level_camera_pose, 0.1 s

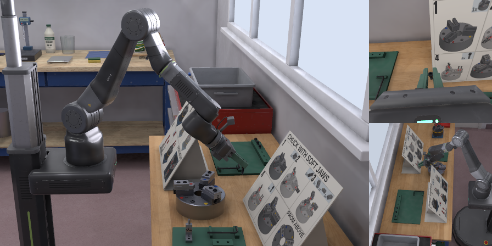R 213 659 1448, 75 65 7, 11 -2 -99, 11. Base. Camera 805, 0 33 94, 100 -1 0
R553665612575565507511498401011 B500500500

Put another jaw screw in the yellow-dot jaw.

R539663603578562496496498400000
